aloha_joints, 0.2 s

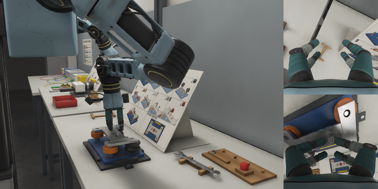R joints 53 7 -99 107 -133 91 -148, 263 54 67, 8 -3 -100, 34 94 0, 16, tips 19 -16 110, 19 16 110, -19 16 109, -19 -16 109. L joints 24 111 -46 134 -120 50 -16, 397 429 225, 43 20 -88, 42 -91 0, 56, tips 19 36 131, 19 -36 131, -19 -36 131, -19 36 131. Torso joints 842. Base. Camera -11 -735 353, 42 89 -19, 90 -43 0
[0.415, 1.935, -0.795, 2.334, -2.098, 0.880, -0.281, 0.50, 0.019, 0.036, 0.131, 0.019, -0.036, 0.131, -0.019, -0.036, 0.131, -0.019, 0.036, 0.131, 0.925, 0.128, -1.725, 1.859, -2.327, 1.594, -2.580, 0.15, 0.019, -0.016, 0.110, 0.019, 0.016, 0.110, -0.019, 0.016, 0.109, -0.019, -0.016, 0.109, 0.842, 0.000, 0.000, 0.000]

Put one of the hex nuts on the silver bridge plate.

[0.415, 1.935, -0.795, 2.334, -2.098, 0.880, -0.281, 0.50, 0.019, 0.036, 0.131, 0.019, -0.036, 0.131, -0.019, -0.036, 0.131, -0.019, 0.036, 0.131, 0.979, 0.114, -1.771, 1.850, -2.293, 1.532, -2.800, 0.15, 0.019, -0.017, 0.110, 0.019, 0.016, 0.109, -0.019, 0.015, 0.108, -0.019, -0.016, 0.109, 0.842, 0.000, 0.000, 0.000]
